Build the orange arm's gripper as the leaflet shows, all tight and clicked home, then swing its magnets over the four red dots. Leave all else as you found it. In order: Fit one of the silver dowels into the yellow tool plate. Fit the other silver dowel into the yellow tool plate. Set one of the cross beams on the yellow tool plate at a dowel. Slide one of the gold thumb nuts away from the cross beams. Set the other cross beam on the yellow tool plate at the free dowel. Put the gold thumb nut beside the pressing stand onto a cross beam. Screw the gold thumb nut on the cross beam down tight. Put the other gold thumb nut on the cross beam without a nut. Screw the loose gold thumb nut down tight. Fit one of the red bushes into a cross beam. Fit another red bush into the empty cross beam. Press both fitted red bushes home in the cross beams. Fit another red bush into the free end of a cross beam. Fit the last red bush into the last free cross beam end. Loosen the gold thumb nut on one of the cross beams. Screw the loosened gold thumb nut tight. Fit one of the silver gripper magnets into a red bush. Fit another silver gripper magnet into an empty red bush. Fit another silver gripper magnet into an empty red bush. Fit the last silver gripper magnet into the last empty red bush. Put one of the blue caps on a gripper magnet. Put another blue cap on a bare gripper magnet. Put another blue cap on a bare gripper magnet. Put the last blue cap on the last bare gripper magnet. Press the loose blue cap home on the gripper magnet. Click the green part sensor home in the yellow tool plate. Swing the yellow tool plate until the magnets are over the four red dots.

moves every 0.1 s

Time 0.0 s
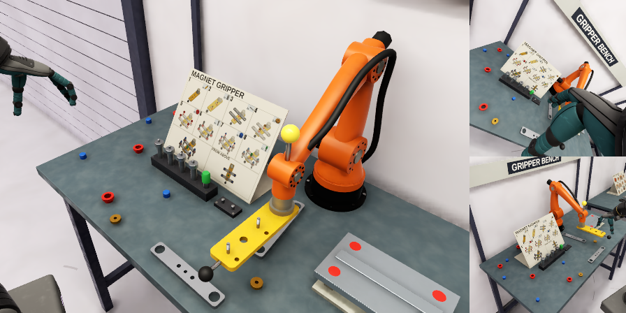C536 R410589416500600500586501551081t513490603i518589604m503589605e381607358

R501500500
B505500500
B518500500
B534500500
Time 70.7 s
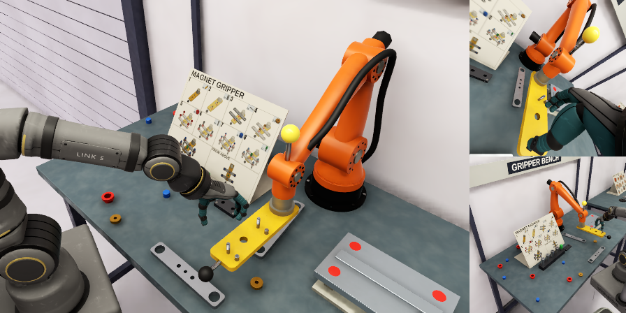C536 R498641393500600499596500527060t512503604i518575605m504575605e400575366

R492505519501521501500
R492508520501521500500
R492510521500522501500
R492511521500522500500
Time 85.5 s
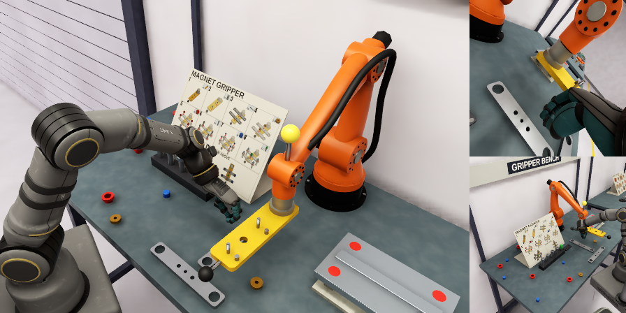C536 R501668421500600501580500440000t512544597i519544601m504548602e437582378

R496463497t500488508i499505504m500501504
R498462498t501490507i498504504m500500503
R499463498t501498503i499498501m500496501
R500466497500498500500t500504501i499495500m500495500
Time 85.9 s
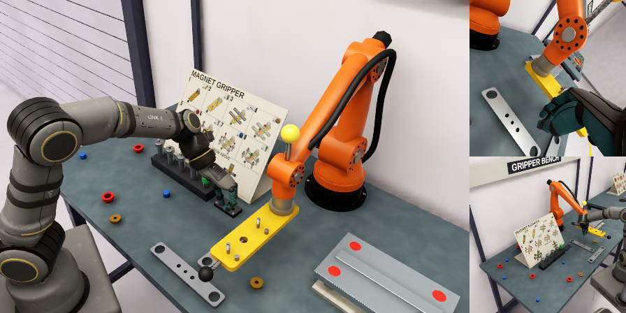C536 R499656420500600500580500440003t513533605i518549606m504548606e430579376

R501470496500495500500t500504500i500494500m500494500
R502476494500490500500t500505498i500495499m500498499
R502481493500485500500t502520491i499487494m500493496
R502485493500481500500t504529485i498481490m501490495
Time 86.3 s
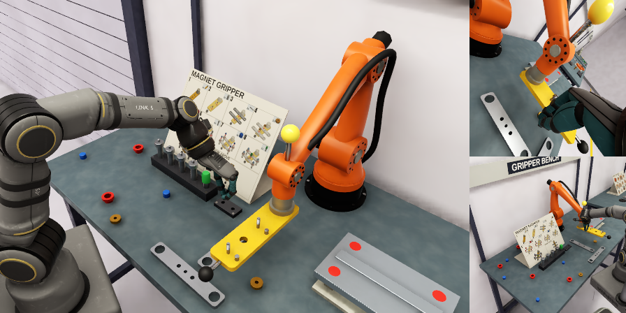C536 R499647419500600501584501446000t512536604i518544606m504544605e423577375

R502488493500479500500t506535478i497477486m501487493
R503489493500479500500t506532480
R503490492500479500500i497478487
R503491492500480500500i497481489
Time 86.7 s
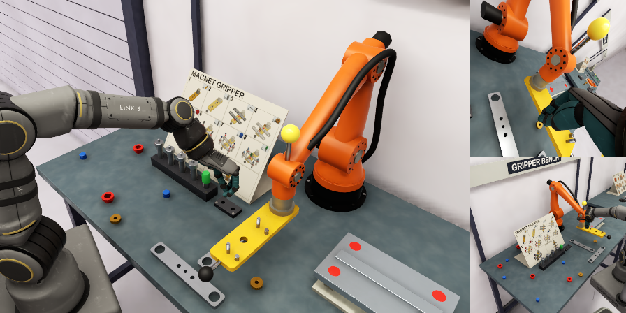C536 R500643416500600500595500470000t511544602i518539603m503542605e414575375

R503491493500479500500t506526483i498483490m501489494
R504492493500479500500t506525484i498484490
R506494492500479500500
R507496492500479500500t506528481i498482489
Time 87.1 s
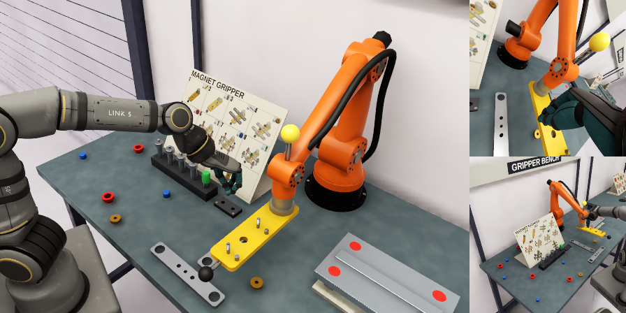C536 R501640414500600500600500493000t512543602i518539603m506542605e408575374

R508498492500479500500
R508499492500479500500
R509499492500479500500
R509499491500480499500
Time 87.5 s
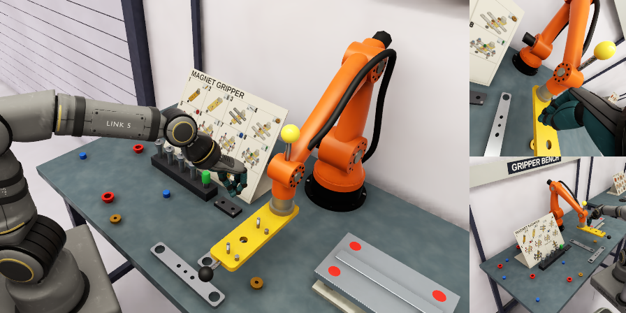C536 R503640411499600500598501517000t512543602i518539604m506543605e408575373

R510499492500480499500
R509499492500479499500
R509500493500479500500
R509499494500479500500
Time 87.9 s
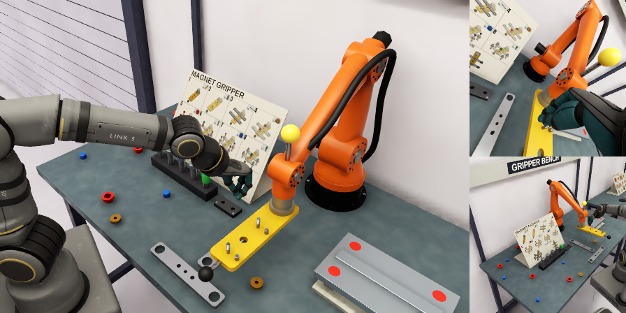C536 R506640408500600500592500540000t512543602i518539604m506543605e411575372

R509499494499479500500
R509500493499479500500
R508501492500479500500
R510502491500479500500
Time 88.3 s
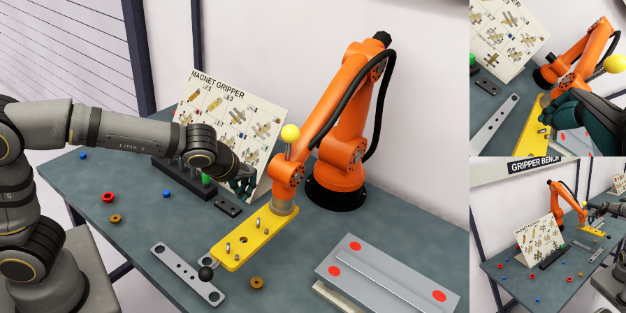C536 R508639406500600499580500561000t512543602i518539604m506543605e416575371

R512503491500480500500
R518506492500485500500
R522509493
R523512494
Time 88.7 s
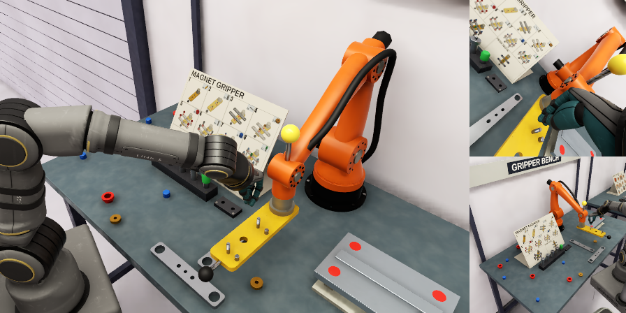C536 R513641403500600500567500574000t512543602i518539604m506543605e424577370

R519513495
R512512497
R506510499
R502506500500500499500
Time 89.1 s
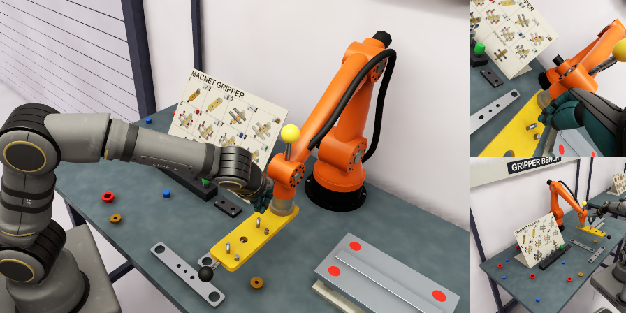C536 R518645402500600500567500575000t512543602i518539604m506543605e429578370

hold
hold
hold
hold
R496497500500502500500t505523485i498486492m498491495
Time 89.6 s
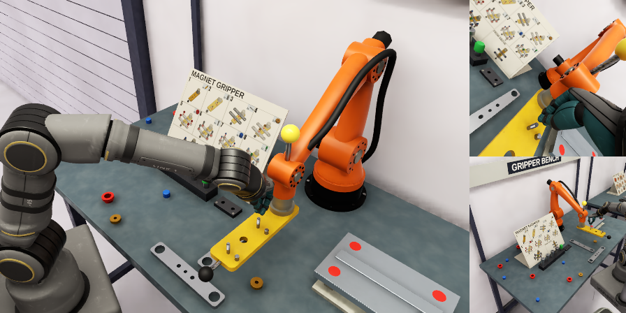C536 R518646402501600500567500575000t512543602i518539604m506543605e429578370

R491493500500505501500t502500498i500504500m498505499
R484486500500509501500t501472503i500526503m500525501
R481482500500513501500t502463504i500533502m500528502
R481484502500517500500t502465504i500526502m500526501
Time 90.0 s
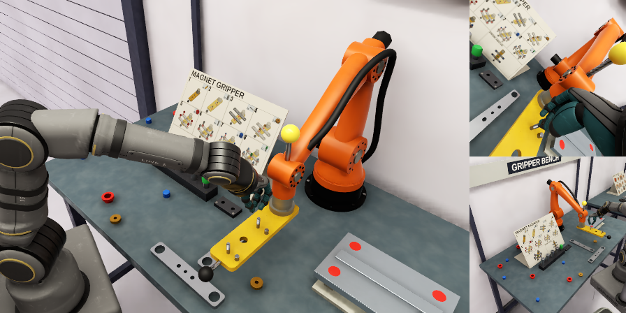C536 R514643402500600500573500569020t512527605i518558606m504560606e423576370

R483489504500521501500t500477500i499516499m500514499
R486495507500523501500t500489499
R489498509500524501500
R490500511500524500500m500501500
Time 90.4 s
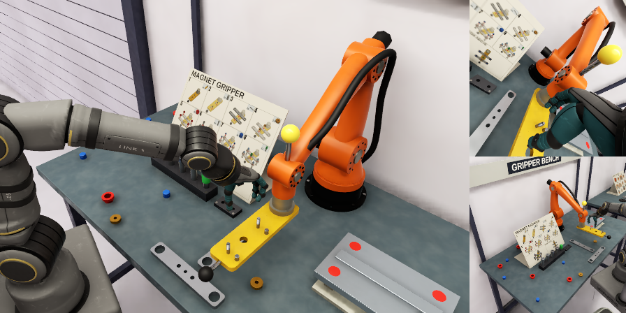C536 R509640404499600500587501549056t513505605i517574605m503574605e414575371

R490501512500524500500
R490502512500524500500
R490502512500524500500
R491501512500524500500
